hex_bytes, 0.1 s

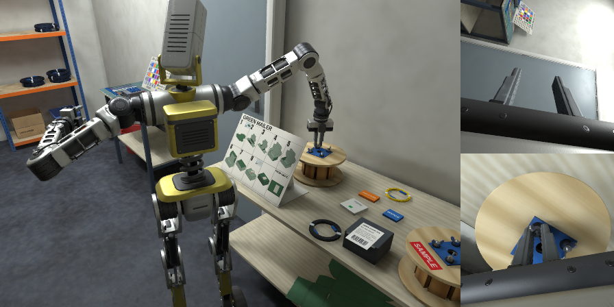R 403 674 1401, 0 100 1, 100 0 0, 13. L -685 491 1387, 7 0 100, 0 -100 0, 50. Base. Camera 1620, -1 46 89, 100 2 0

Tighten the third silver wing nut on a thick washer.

7FF7FF8007F180D820FFF8008008008008008008BF800800800
